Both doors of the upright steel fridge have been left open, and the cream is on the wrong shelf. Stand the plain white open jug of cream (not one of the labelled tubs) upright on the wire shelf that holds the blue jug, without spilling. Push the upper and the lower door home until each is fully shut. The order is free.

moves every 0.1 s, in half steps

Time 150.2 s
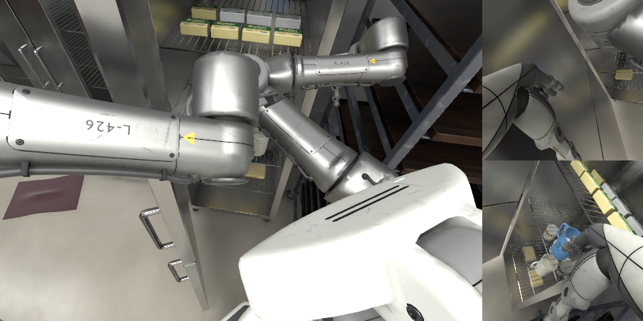C550 R566610412500600500439500580103t509490633i525612635m507613635r489613631e506578368 L484594335500600500561500421103t509510633i525388635m506387635r489387631e427521265

R500498496 L500498496
L504488497495504502500
L507470499487512505500
L514442502480518506500
L521416503471524506500
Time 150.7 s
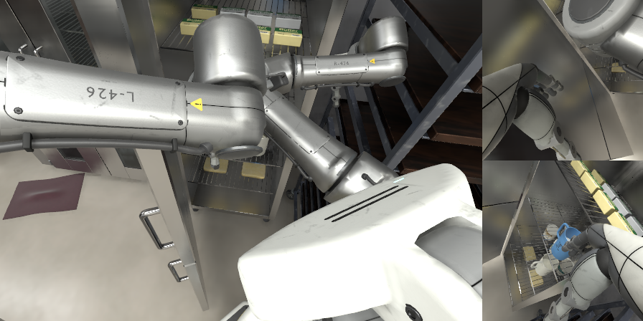C550 R566610412500600500439500580103t509490633i525612635m507613635r489613631e506578368 L486586335497599489553493416103t509510633i525388635m506387635r489387631e429520265

L528400497465528504500
L531394490467528500500
R498494504501502494500e490498489 L532394479471524495500
R496488514501506483500e477490474 L532394469477522493500
R489478528504510469500e466522469 L529398456483524494500
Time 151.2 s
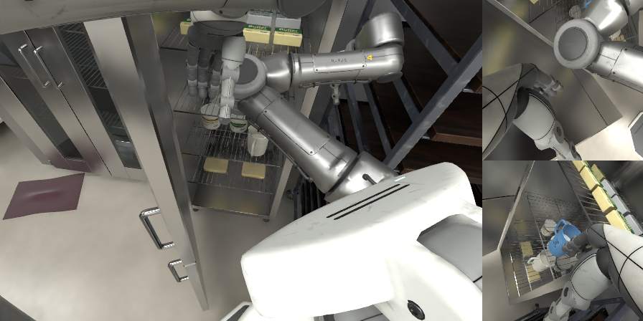C550 R566609415507600500442504581103t509490633i525612635m507613635r489613631e504576366 L494558330494594465532469411103t509510633i525388635m506387635r489387631e437515266

R485470542508514455500 L525408446491524496500
R480466557517514449500 L520420439500524496500
R478462567531510448500e467598471 L514430436506522496500
R477462569540500452500e490636493 L506440430511524496500
R481466568545490455500e518654513 L500450425513528495500
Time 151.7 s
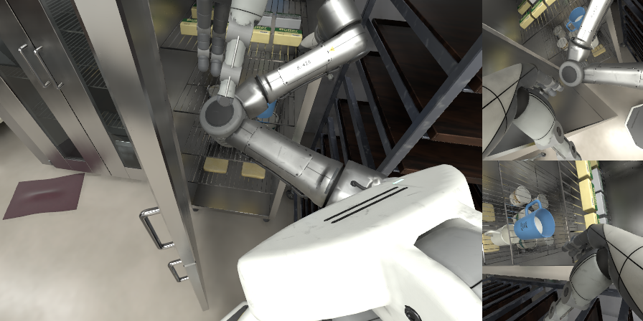C550 R563599432548586519451508587103t509490633i525612635m506613635r489613631e496597360 L498540314489595471510472405103t509510633i525388635m506387635r489387631e438511257

R489470561545480457500e542654524 L491460421516532494500
R494474550542474458500e556638526 L481468418519534493500
R500478538534466456500e552606520 L468476417519536491500
R503480528524462454500e543572516 L459484417519538491500
R501482521516462452500e540554514 L449494421522538490500e421558414
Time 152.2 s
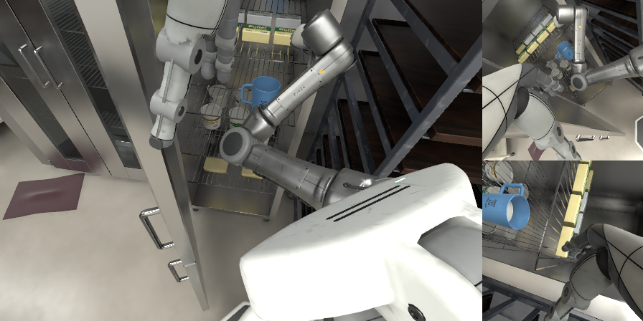C550 R562592445564552556431507572103t509490633i525612635m506613635r489613631e507626365 L491533295489599492477489403103t509510633i525388635m506387635r489387631e422517238

R497484516510462450500 L442504426524538491500e422570408
R499486513507464448500 L435514436523534493500
R498488510502464448500 L431522445524530496500
R498490508500466447500e530524512 L428526460521524497500
R497492505499468446500e528522511 L428530475519520498500
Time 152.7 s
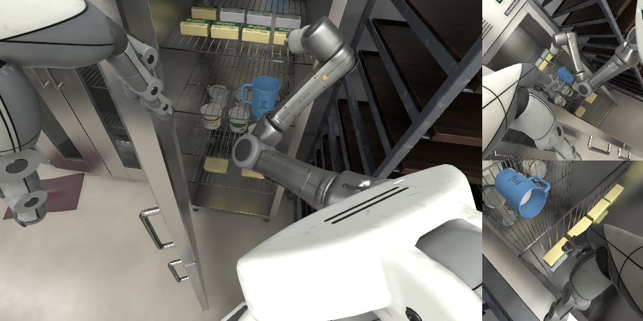C550 R560588449560520578423540549103t509490633i525612635m506613635r489613631e516635369 L473538282495599516451512413103t509510633i525388635m506387635r489387631e404538213

R498494504499470446500 L425534491516516499500
R496494503497472446500 L425534505512512497500
R496498503496476443500 L428536517510510498500
R496500503496478443500 L431538525508510497500
R495504502496478443500 L428544535510512498500
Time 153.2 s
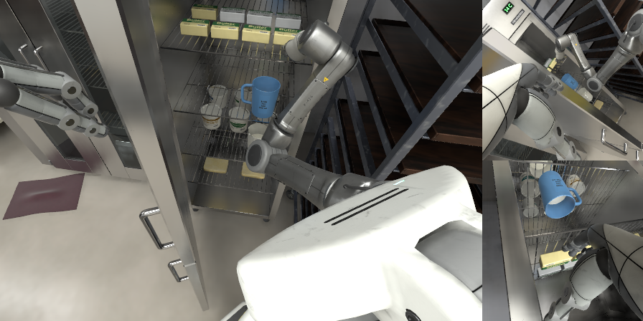C550 R558586450546497589441574533103t509490633i525612635m506613635r489613631e527643373 L455547285499596526443521421103t509510633i525388635m506387635r489387631e401554194

R492506498494480442500 L426552545512514497500e504530462
R490508498494482442500e531528499 L429558553516518499500
R487508499492484441500e519526493 L437562559520520500500
R486512498492486441500e525528494 L444564567523518502500
R481518498493486439500e518530486 L450566574526516501500
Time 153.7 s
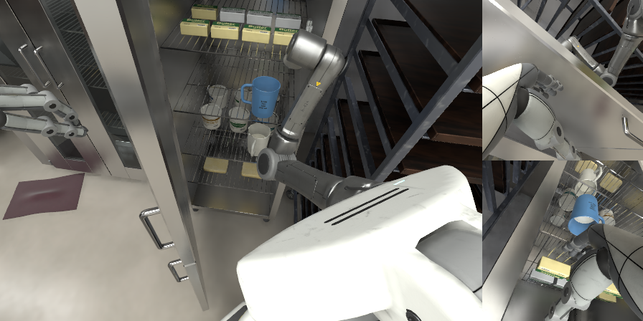C550 R553588450523483596489597520103t509490633i525612635m506613635r489613631e536650373 L436564302507590542431535437103t509510633i525388635m506387635r489387631e401561189

R479522497490488440500e511532481 L459566578529514500500
R478526496490490440500e523534484 L465566581529510500500
R473532496490490440500e530538483 L467568580529502498500
R469540496489490439500e511540472 L471568581529498496500
R462548496488490441500e511542468 L473568580528492493500
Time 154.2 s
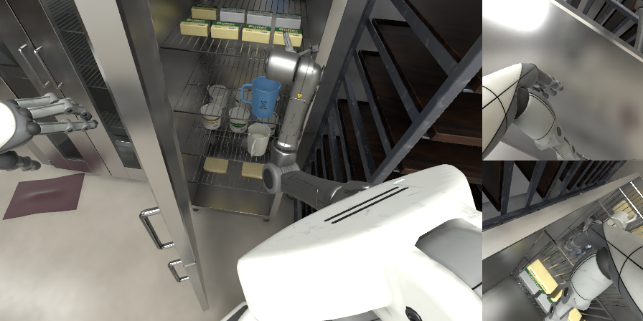C550 R544597450504485599541590512103t509490633i525612635m506613635r489613631e540660368 L426581324512577562429551451103t509510633i525388635m506387635r489387631e395569196

R453558496488492441500 L472568579526488492500
R447570500488492441500 L474570579527484490500
R442578502490492442500 L480572581526482488500
R439586502490492445500 L485574579526480492500
R437590502492492450500 L490576579527480499500
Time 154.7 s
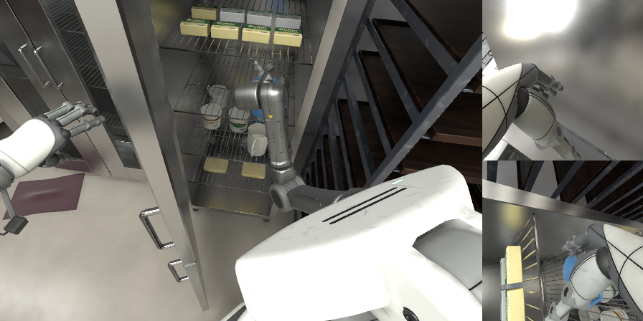C550 R528617450492496600580559509103t509490633i525612635m506613635r489613631e548671359 L418600346507561579441567454103t509510633i525388635m506387635r489387631e388580207

R437592502494492455500e536526479 L496578575526482510500
R437592502497494459500e535520486 L499582572527484523500e487500589
R441594503502492463500e525518485 L502582572524488538500e487512593
R439594502503490466500e514518480 L503582565521490550500e494512594
R440594505504490469500e508514482 L503574559517492559500e497506591
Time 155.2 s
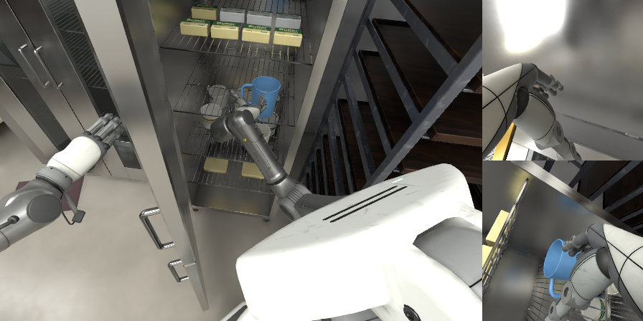C550 R511642451485500599595527515103t509490633i525612635m506613635r489613631e555678353 L416621364483541590428557460103t509510633i525388635m506387635r489387631e385581228

R442594506505490471500e502510486 L503566550516494560500e501506582
R445596505506488474500e499508488 L501560545513498561500e504510577
R443596504504486478500e493504492 L499554544513500561500
R445592505504486482500 L498554543515500558500
R447586504503488484500e481494502 L498554543517502554500
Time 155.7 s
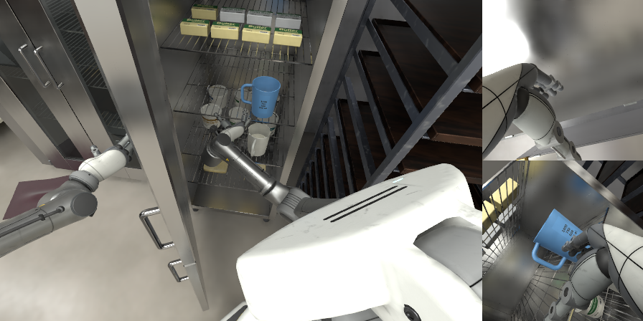C550 R495668453475499597597505525103t509490633i525612635m506613635r489613631e555680350 L413636377466514593408517464103t509510633i525388635m506387635r489387631e385585246

R455572501501490487500e487486518 L499548535515502544500
R471550502499492493500e491484520 L502536525512502532500
R486526502499494497500e491488514 L503520512507502519500
R496508498 L505506504
hold
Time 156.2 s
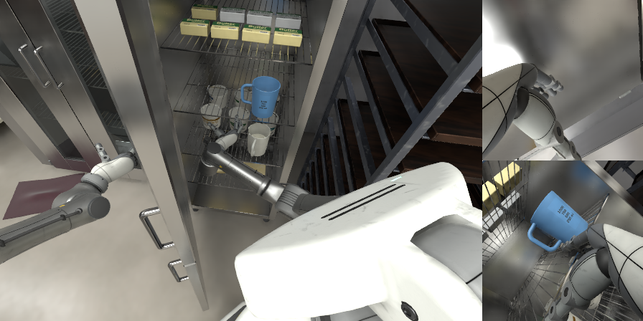C550 R489677453470500595595500530103t509490633i525612635m506613635r489613631e553678353 L413643382467501594406500467103t509510633i525388635m506387635r489387631e386592254

hold
L503498499500500500500
R502498501
hold
R504496500
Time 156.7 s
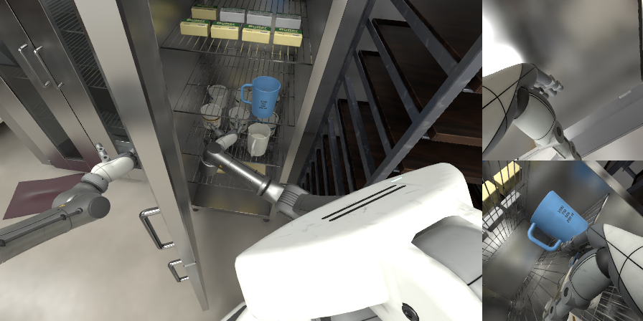C550 R489677453470500595595500530103t509490633i525612635m506613635r489613631e553678353 L413643382467501594406500467103t509510633i525388635m506387635r489387631e386592254

hold
hold
hold
hold
R501502498e494502504 L503504499e501510503
